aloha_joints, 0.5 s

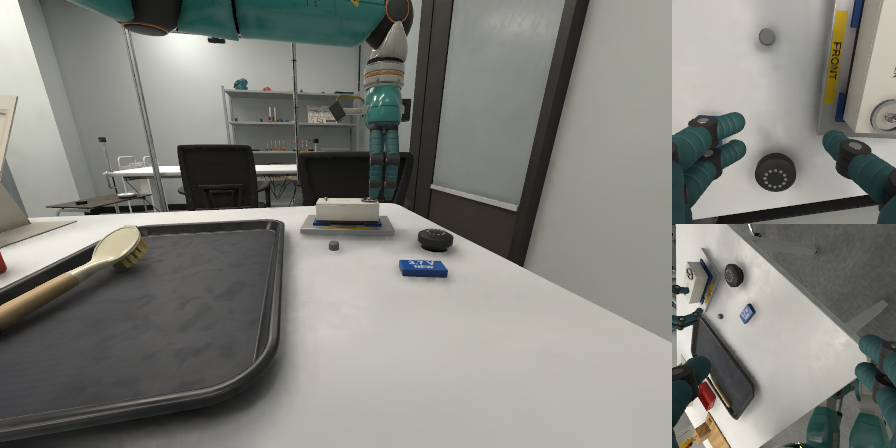R joints 156 116 -118 124 -53 59 -40, 436 -257 960, 23 60 -77, -27 -72 -64, 109, tips 0 -64 145, 12 63 146, -12 62 147. L joints 118 53 -77 81 -83 90 74, 590 127 858, 0 0 -100, 95 33 0, 57, tips 0 38 145, 12 -37 146, -12 -36 147. Torso joints 352. Base. Head 22 17. Camera 177 36 918, 88 36 -29, 38 -92 0
[2.053, 0.928, -1.347, 1.422, -1.453, 1.570, 1.283, 0.45, 0.000, 0.038, 0.145, 0.012, -0.037, 0.146, -0.012, -0.036, 0.147, 2.715, 2.031, -2.056, 2.159, -0.920, 1.038, -0.697, 0.87, 0.000, -0.064, 0.145, 0.012, 0.063, 0.146, -0.012, 0.062, 0.147, 0.352, 0.000, 0.000, 0.000, 0.390, 0.299]

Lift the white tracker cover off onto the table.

[2.035, 0.915, -1.349, 1.108, -1.472, 1.586, 0.978, 0.58, 0.000, 0.046, 0.145, 0.012, -0.045, 0.146, -0.012, -0.045, 0.147, 2.715, 2.031, -2.057, 2.158, -0.920, 1.038, -0.698, 0.87, 0.000, -0.064, 0.145, 0.012, 0.063, 0.147, -0.012, 0.062, 0.147, 0.352, 0.000, 0.000, 0.000, 0.393, 0.297]
